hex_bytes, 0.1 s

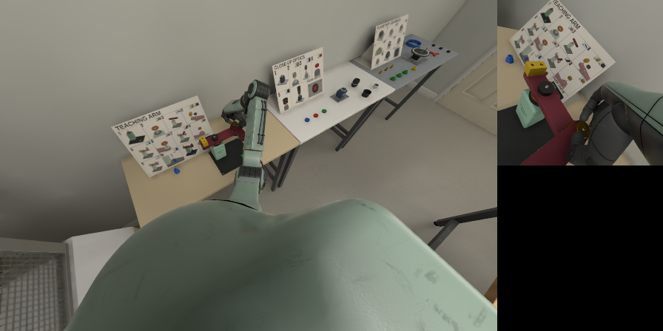R -75 642 611, 0 100 0, -86 0 51, 11, tips 23 34 128, 24 76 130, 8 52 88, -14 48 79. Base. Head -34 60. Camera 830, 0 87 50, 100 0 0

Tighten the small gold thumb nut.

8008008008057FF9FEFFF7FE8147FC8037F37FC8008067F48008007F4800800800800800
